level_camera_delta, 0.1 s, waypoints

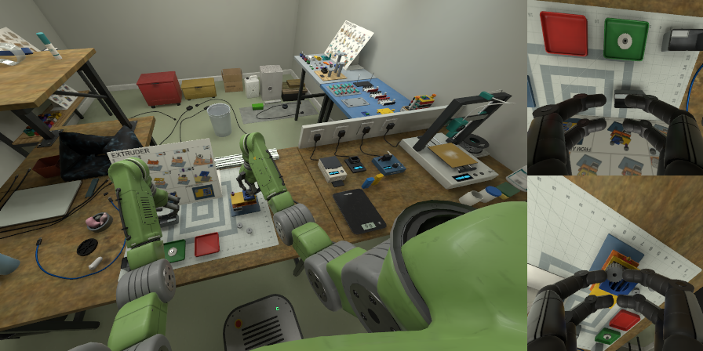R -66 677 466, -11 99 -11, 70 0 -72, 18, tips 18 -17 131, 18 17 131, -18 9 128, -18 -10 128. L -385 649 334, 0 100 0, -96 0 -28, 22, tips 18 19 131, 18 -19 130, -18 -19 130, -18 18 130. Base. Camera 787, 0 78 63, 100 0 0

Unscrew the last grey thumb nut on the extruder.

R511501495499412500485t500505497i500489496m500495498r500501499 L499500500500500500499t500500499i500500500m500500500r500500500 B500500500
